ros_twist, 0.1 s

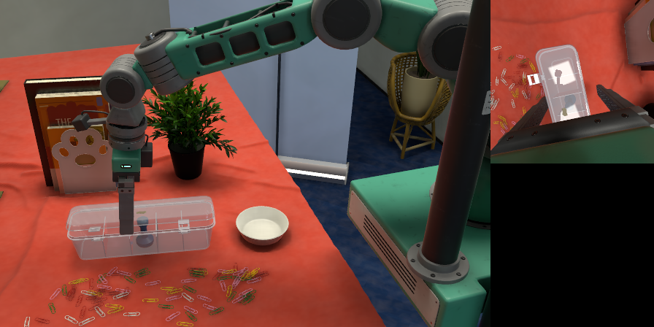R 306 578 81, 3 10 -99, 99 -14 1, 110. Camera -611 615 746, 81 -24 -54, -28 -96 0

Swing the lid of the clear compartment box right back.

twist: {linear: {x: 0.032, y: 0.001, z: 0.114}, angular: {x: -0.03, y: -0.44, z: 0.00}}
gripper: {position: 0.110}
